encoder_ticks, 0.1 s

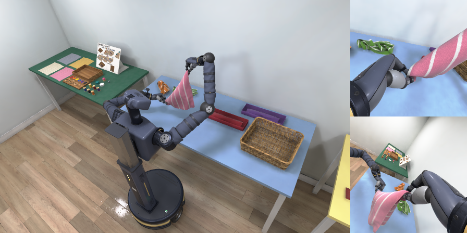R joints 114 28 -47 58 118 -96 -20, 507 -115 532, 2 37 -93, 21 90 37, 0, tips 14 38 126, 16 53 126, 6 45 63, -11 43 56, -22 42 51. L joints 45 67 -44 129 71 -38 79, 477 114 172, 0 -86 -52, -100 0 0, 0, tips 15 -40 125, 16 -53 126, 7 -45 63, -10 -43 56, -22 -42 51. Torso joints 583. Base. Camera -560 -869 1336, 55 48 -69, 58 -81 -10
3343,2362,1512,2706,3396,954,1817,0,14,38,126,16,53,126,6,45,63,-11,43,56,-22,42,51,2564,2809,1551,3521,2860,1616,2948,0,15,-40,125,16,-53,126,7,-45,63,-10,-43,56,-22,-42,51,583,0,0,2048

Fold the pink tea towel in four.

3331,2390,1502,2738,3374,972,1857,0,16,54,121,18,39,121,6,44,63,-11,43,55,-21,41,51,2592,2817,1555,3496,2916,1588,2899,0,16,-53,120,18,-39,121,7,-45,63,-10,-43,56,-21,-42,51,583,0,0,2048
